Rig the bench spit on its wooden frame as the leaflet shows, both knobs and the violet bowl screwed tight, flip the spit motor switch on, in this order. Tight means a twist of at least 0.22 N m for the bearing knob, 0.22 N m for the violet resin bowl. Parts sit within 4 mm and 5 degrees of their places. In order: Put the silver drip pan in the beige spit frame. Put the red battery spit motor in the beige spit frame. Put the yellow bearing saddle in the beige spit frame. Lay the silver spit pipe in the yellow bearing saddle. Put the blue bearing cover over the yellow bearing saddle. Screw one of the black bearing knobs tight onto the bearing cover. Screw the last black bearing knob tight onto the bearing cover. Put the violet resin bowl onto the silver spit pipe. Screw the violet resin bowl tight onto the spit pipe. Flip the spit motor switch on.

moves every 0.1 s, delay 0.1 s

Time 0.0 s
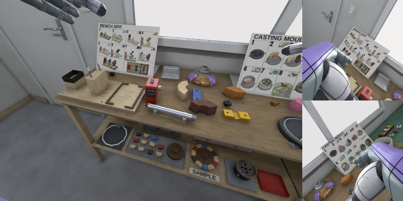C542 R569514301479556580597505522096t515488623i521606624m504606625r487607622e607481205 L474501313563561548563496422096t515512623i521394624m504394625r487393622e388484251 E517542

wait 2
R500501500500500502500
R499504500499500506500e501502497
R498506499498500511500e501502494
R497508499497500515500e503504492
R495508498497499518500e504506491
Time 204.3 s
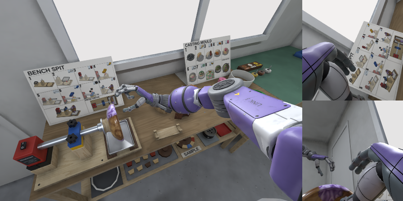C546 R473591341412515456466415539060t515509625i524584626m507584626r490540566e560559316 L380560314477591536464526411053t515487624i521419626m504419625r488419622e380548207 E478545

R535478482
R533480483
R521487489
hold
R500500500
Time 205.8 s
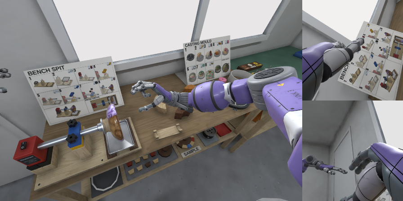C546 R489581333412515455466415539060t515509625i524584626m507584626r490540566e581550312 L380560314477591536464526411029t562399574i526361601m504349604r483361604e380548208 E478545

Lt497515511i491536524m499547521r500519512
Lt488528514i490570528m500590502r504570512
Lt475540508i495580515m502589468r507596479
Lt468543495i499554502m503557454r506574453
Lt476530493m502518469r503529453
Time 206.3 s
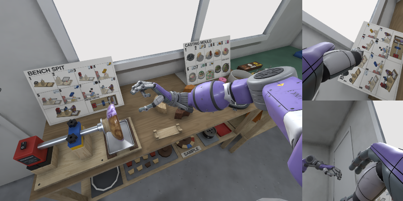C546 R489581333412515455466415539060t515509625i524584626m507584626r490540566e581550312 L380560314477591536464526411000t542431589i516435628m505448598r488448602e380548207 E478545

Lt487516495i500505499
Lt495504498m500501494r500500492
L500501499t497503498i501505499m500500495
L502508496500498497500m500500496
L505516493500496493500
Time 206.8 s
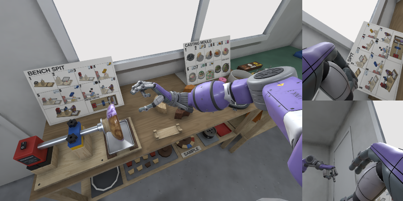C546 R489581333412515455466415539060t515509625i524584626m507584626r490540566e581550312 L380560314477591536464526411000t523454581i517448626m506456576r490460566e380548207 E478545

L507526489500494490500
L508531486501493489500
L508535485501492488500
L508536485502492487500
L508539485502492487500
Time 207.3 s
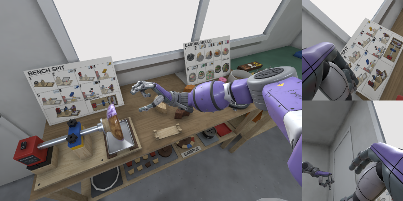C546 R489581333412515455466415539060t515509625i524584626m507584626r490540566e581550313 L384576307492593535481533407000t521456580i517452625m506456575r490460566e381544194 E478545

L508539486502493489500
L506534490502495492500
L504527493501497495500
L502515497
L500504499
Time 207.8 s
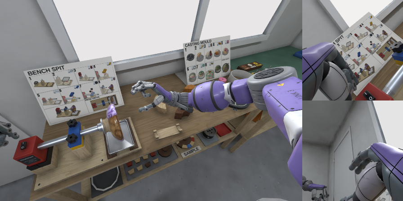C546 R489581333412515455466415539060t515509625i524584626m507584626r490540566e581550312 L388593302503593537496537407000t521456580i517452625m506456575r490460566e383544189 E478545

hold
L500500500
L500501500
L500507500
L500512500501500500500
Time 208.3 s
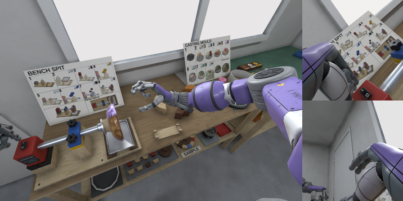C546 R489581333412515456466415539060t515509625i524584626m507584626r490540566e581550312 L388594302503593537496537407000t521456580i517452625m506456575r490460566e383545189 E478545

L500512500
L500510499
L500508500
L500506500i500501500
L500505500
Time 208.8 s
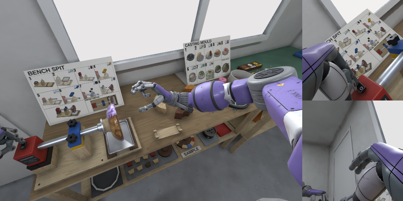C546 R489581333412515456466415539060t515509625i524584626m507584626r490540566e581550312 L388599302503592538496538408000t521456580i517451625m506456575r490460566e384548189 E478545

hold
hold
hold
Li500502499
hold
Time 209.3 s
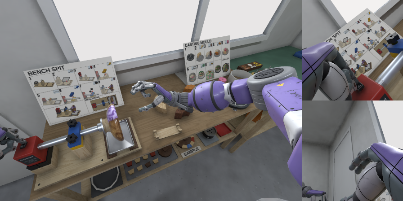C546 R489581333412515455466415539060t515509625i524584626m507584626r490540566e581550312 L388600302503592538496538408000t521456580i517451625m506456575r490460566e384549189 E478545

hold
Li499500500
hold
L500500498i500499500
L500493499i500501499
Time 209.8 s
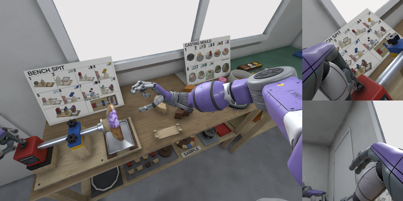C546 R489581333412515455466415539060t515509625i524584626m507584626r490540566e581550312 L388600302503592538496538408000t521456580i517451625m506456575r490460566e384549189 E478545

L500483499
L499472497
L500467497500501500500e489434506
Re500501500 L497471488e494411509
R500500500 L492479474
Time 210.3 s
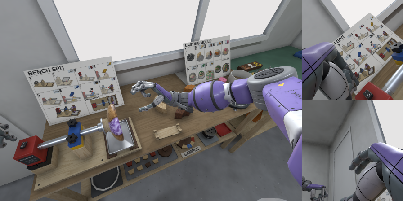C546 R489581333412515455466415539060t515509625i524584626m507584626r490540566e581550312 L387587301503592538495538408000t521456580i518455624m506456575r490460566e380523191 E478545

L488482462
L488485455e520445487
L486486453e523449490
L486486454499500499500
L489488463
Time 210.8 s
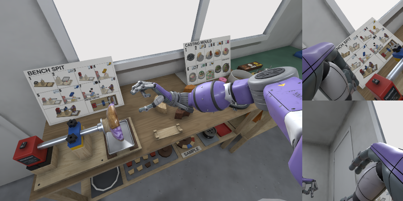C546 R489580333412515456466415539060t515509625i524584626m507584626r490540566e581549312 L380578279503592538496538408000t521456580i518455624m506456575r490460566e391492185 E478545

L495494479
hold
hold
hold
hold
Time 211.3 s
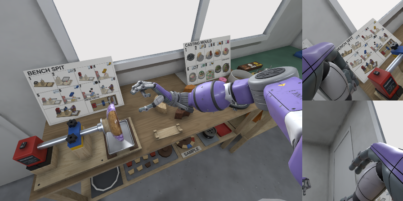C546 R489580333412515456466415539060t515509625i524584626m507584626r490540566e581549312 L378575271503593538496538407000t521456580i518455624m506456575r490460566e394487184 E478545

hold
L499501500
hold
hold
hold
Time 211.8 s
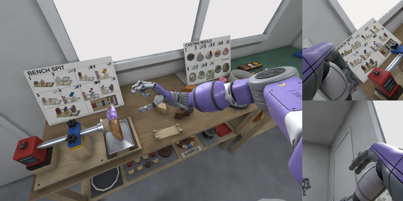C546 R489580333412515456466415539060t515509625i524584626m507584626r490540566e581549312 L378576271503593537496538407000t521456580i518455624m506456575r490460566e394488185 E478545

hold
hold
hold
Lt500499505i499492502m500500502r500500501
Lt498505524i499480505m499498517r500501510
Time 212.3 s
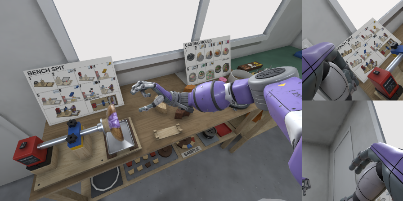C546 R489580333412515456466415539060t515509625i524584626m507584626r490540566e581549312 L378576271503593537496538407000t521456580i518455624m506456575r490460566e394488185 E478545

Lt496526541i499456504m498480539r499496532
Lt495550537i503452501m498456545r498464552
Lt496550519i501461496m499446532r499437544
Lt498530504i504477496m500461512r500439521
Lt499513498m500477501r498467503
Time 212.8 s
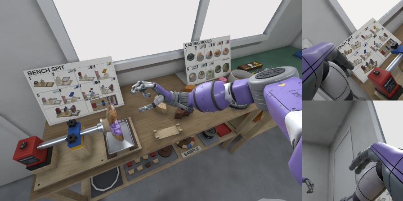C546 R489580333412515456466415539060t515509625i524584626m507584626r490540566e581549312 L378576271503593537496538407085t516505625i518402626m504409626r489415623e394488185 E478545

Lr499488498
Lr499496499
Lm500498500
hold
hold
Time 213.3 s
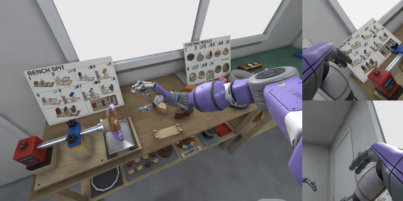C546 R489580333412515456466415539060t515509625i524584626m507584626r490540566e581549312 L378576271503593537496538407096t515512623i521395624m504394625r488393622e394488185 E478545

hold
hold
hold
hold
hold
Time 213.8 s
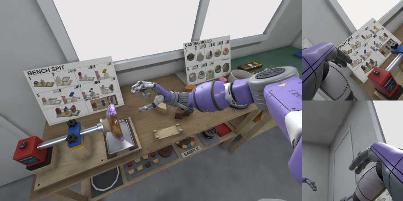C546 R489580333412515456466415539060t515509625i524584626m507584626r490540566e581549312 L378576271503593537496538407096t515512623i521395624m504394625r488393622e394488185 E478545

hold
hold
hold
hold
hold
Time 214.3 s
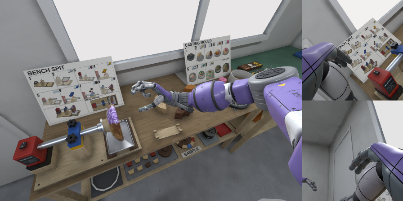C546 R489580333412515455466415539060t515509625i524584626m507584626r490540566e581549312 L378576271503593537496538407096t515512623i521395624m504394625r488393622e394488185 E478545

hold
hold
hold
hold
hold
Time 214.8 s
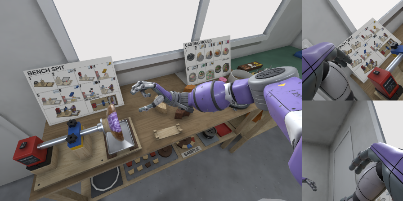C546 R489580333412515456466415539060t515509625i524584626m507584626r490540566e581549312 L378576271503593537496538407096t515512623i521395624m504394625r488393622e394488185 E478545

hold
hold
hold
hold
hold
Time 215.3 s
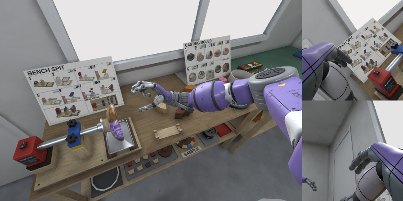C546 R489580333412515455466415539060t515509625i524584626m507584626r490540566e581549312 L378576271503593537496538407096t515512623i521395624m504394625r488393622e394488185 E478545

hold
hold
hold
hold
hold
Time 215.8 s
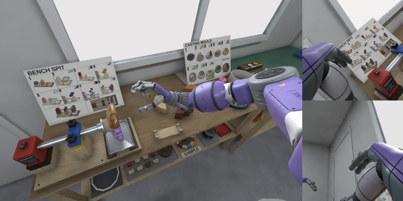C546 R489580333412515455466415539060t515509625i524584626m507584626r490540566e581549312 L378576271503593537496538407096t515512623i521395624m504394625r488393622e394488185 E478545

done
